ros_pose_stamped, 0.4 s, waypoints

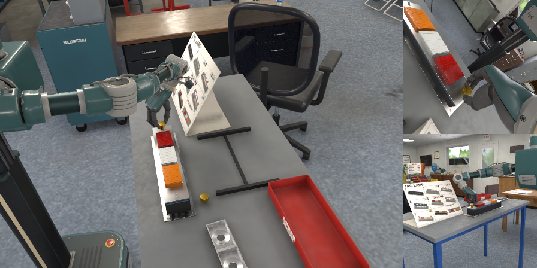R 468 140 92, 0 1 -100, -82 -57 0, 19, tips 15 29 124, 25 64 125, 7 63 125, -10 43 56, -22 42 51. Base. Camera 569 -887 828, 4 78 -62, 99 -9 -5
pose: {position: {x: 0.4685, y: 0.1403, z: 0.0918}, orientation: {x: -0.887, y: 0.462, z: 0.003, w: 0.003}}
gripper: {position: 0.0192}
thumb: {thumb_x: 0.0151, thumb_y: 0.0292, thumb_z: 0.1238}
index: {index_x: 0.0245, index_y: 0.0639, index_z: 0.1255}
middle: {middle_x: 0.0067, middle_y: 0.0627, middle_z: 0.1249}
ring: {ring_x: -0.0104, ring_y: 0.0428, ring_z: 0.0558}
little: {little_x: -0.0218, little_y: 0.0416, little_z: 0.0512}
base: {forward: 0.0000, left: 0.0000, turn_left: 0.000}

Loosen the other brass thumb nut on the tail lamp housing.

pose: {position: {x: 0.4700, y: 0.1396, z: 0.0905}, orientation: {x: -0.931, y: 0.365, z: -0.001, w: -0.002}}
gripper: {position: 0.0040}
thumb: {thumb_x: 0.0183, thumb_y: 0.0537, thumb_z: 0.1147}
index: {index_x: 0.0213, index_y: 0.0490, index_z: 0.1204}
middle: {middle_x: 0.0063, middle_y: 0.0515, middle_z: 0.1202}
ring: {ring_x: -0.0107, ring_y: 0.0431, ring_z: 0.0556}
little: {little_x: -0.0213, little_y: 0.0413, little_z: 0.0515}
base: {forward: 0.0000, left: 0.0001, turn_left: 0.000}
